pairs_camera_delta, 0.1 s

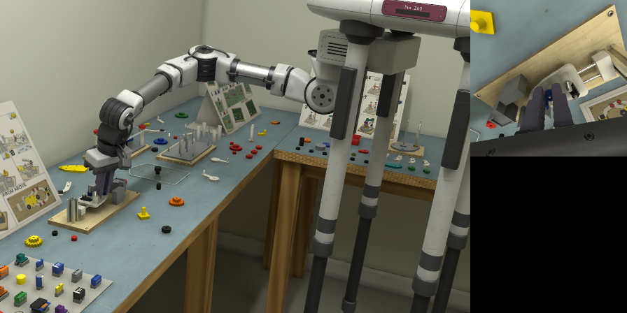R -345 85 1433, -26 84 47, -63 22 -74, 12. Base. Camera 661, 9 -94 -34

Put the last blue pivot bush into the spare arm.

position x=-1 y=+5 z=+2 rotation rx=+0.0 ry=+0.0 rz=+0.1 grip=-12 | base forward=+0 left=+0 turn_left=+0.0
